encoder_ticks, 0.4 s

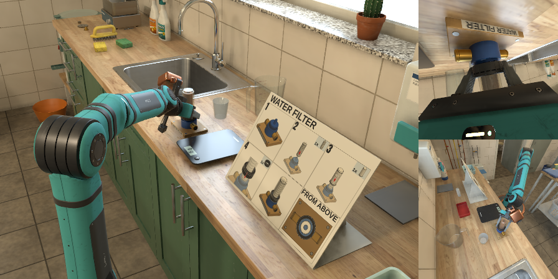R joints -44 -3 112 -36 20 42, 613 473 58, 71 41 -57, -50 87 0, 58. Base. Camera -93 -766 771, 47 73 -50, 84 -54 0
1546,2012,3327,1640,2274,2529,58,0,0,2048

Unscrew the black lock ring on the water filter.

1577,2005,3333,1927,2230,2187,48,0,0,2048
